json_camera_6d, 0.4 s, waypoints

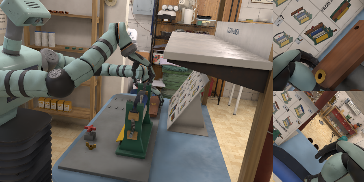R 21 -39 922, -5 95 30, 99 9 -12, 42, tips 12 12 105, 18 67 106, 3 67 106. L 99 78 1329, -8 95 31, -98 -12 14, 57, tips 13 -2 105, 18 -71 106, 3 -72 106. Base. Camera 504, 8 -95 -30
{"right": {"position": [0.021, -0.039, 0.922], "rotation": [0.139, -0.293, 0.946, 0.989, 0.085, -0.118], "gripper": 0.042, "thumb": [0.012, 0.012, 0.105], "index": [0.018, 0.067, 0.106], "middle": [0.003, 0.067, 0.106]}, "left": {"position": [0.099, 0.078, 1.329], "rotation": [-0.169, 0.289, -0.942, -0.983, -0.125, 0.138], "gripper": 0.057, "thumb": [0.013, -0.002, 0.105], "index": [0.018, -0.071, 0.106], "middle": [0.003, -0.072, 0.106]}, "base": [0.000, 0.000, 0.000]}

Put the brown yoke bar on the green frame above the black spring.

{"right": {"position": [0.021, -0.039, 0.922], "rotation": [0.140, -0.292, 0.946, 0.989, 0.087, -0.120], "gripper": 0.042, "thumb": [0.012, 0.012, 0.105], "index": [0.018, 0.067, 0.106], "middle": [0.003, 0.067, 0.106]}, "left": {"position": [0.100, 0.055, 1.321], "rotation": [-0.169, 0.289, -0.942, -0.983, -0.125, 0.138], "gripper": 0.037, "thumb": [0.014, -0.032, 0.102], "index": [0.018, -0.053, 0.103], "middle": [0.003, -0.061, 0.103]}, "base": [0.000, 0.000, 0.000]}
